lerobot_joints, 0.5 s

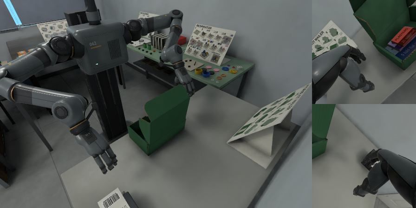R joints 38 80 -48 114 57 -51 42, 603 -298 929, 0 0 -100, 99 16 0, 77, tips 17 0 124, 28 93 125, 6 94 125, -17 93 121. L joints 58 93 -77 136 43 -48 69, 513 219 935, 0 0 -100, -98 18 0, 72, tips 17 -2 123, 28 -90 125, 6 -91 124, -17 -91 121. Torso joints 639. Base. Camera 1012 -361 1458, -62 48 -62, 64 77 -4
{"right_j1.pos": 37.6, "right_j2.pos": 80.0, "right_j3.pos": -47.7, "right_j4.pos": 113.5, "right_j5.pos": 56.8, "right_j6.pos": -50.9, "right_j7.pos": 42.2, "right_grip.pos": 80, "right_thumb_x.pos": 16.7, "right_thumb_y.pos": 0.2, "right_thumb_z.pos": 123.6, "right_index_x.pos": 27.8, "right_index_y.pos": 93.0, "right_index_z.pos": 125.0, "right_middle_x.pos": 5.6, "right_middle_y.pos": 93.5, "right_middle_z.pos": 125.0, "right_ring_x.pos": -16.8, "right_ring_y.pos": 93.4, "right_ring_z.pos": 121.2, "left_j1.pos": 58.0, "left_j2.pos": 92.5, "left_j3.pos": -77.4, "left_j4.pos": 136.2, "left_j5.pos": 43.0, "left_j6.pos": -48.0, "left_j7.pos": 69.1, "left_grip.pos": 75, "left_thumb_x.pos": 16.9, "left_thumb_y.pos": -2.3, "left_thumb_z.pos": 123.5, "left_index_x.pos": 27.5, "left_index_y.pos": -90.3, "left_index_z.pos": 124.6, "left_middle_x.pos": 5.6, "left_middle_y.pos": -91.4, "left_middle_z.pos": 124.2, "left_ring_x.pos": -16.5, "left_ring_y.pos": -90.7, "left_ring_z.pos": 121.2, "t1.pos": 639.3, "forward.pos": 0.0, "left.pos": 0.0, "turn_left.pos": 0.0}

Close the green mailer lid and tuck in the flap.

{"right_j1.pos": 37.6, "right_j2.pos": 80.0, "right_j3.pos": -47.7, "right_j4.pos": 113.5, "right_j5.pos": 56.9, "right_j6.pos": -50.9, "right_j7.pos": 42.2, "right_grip.pos": 81, "right_thumb_x.pos": 16.8, "right_thumb_y.pos": -0.8, "right_thumb_z.pos": 123.5, "right_index_x.pos": 28.1, "right_index_y.pos": 93.1, "right_index_z.pos": 125.0, "right_middle_x.pos": 5.6, "right_middle_y.pos": 93.7, "right_middle_z.pos": 125.0, "right_ring_x.pos": -17.1, "right_ring_y.pos": 93.5, "right_ring_z.pos": 121.2, "left_j1.pos": 61.8, "left_j2.pos": 92.6, "left_j3.pos": -75.0, "left_j4.pos": 132.9, "left_j5.pos": 50.7, "left_j6.pos": -50.6, "left_j7.pos": 65.9, "left_grip.pos": 75, "left_thumb_x.pos": 17.0, "left_thumb_y.pos": -1.6, "left_thumb_z.pos": 123.5, "left_index_x.pos": 27.9, "left_index_y.pos": -90.5, "left_index_z.pos": 124.6, "left_middle_x.pos": 5.6, "left_middle_y.pos": -91.2, "left_middle_z.pos": 124.2, "left_ring_x.pos": -16.8, "left_ring_y.pos": -90.8, "left_ring_z.pos": 121.2, "t1.pos": 639.2, "forward.pos": -0.1, "left.pos": 0.0, "turn_left.pos": 0.0}
